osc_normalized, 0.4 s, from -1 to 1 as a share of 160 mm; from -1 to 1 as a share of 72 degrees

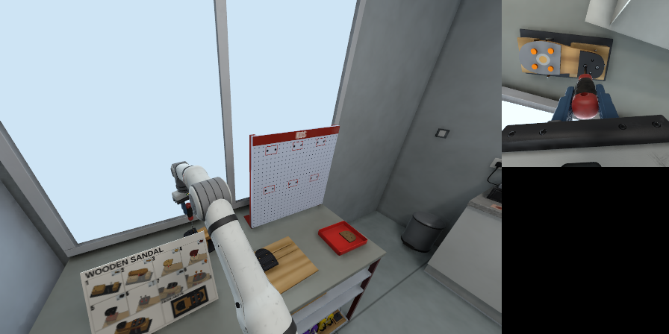R 751 113 280, 0 -1 -100, -40 92 0, 31. Base. Camera 8 112 843, 82 -38 -43, -42 -91 0

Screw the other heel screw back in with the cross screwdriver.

[0.005, 0.001, 0.033, -0.002, 0.000, 0.462, 0.61, 0.000, 0.000, 0.000]
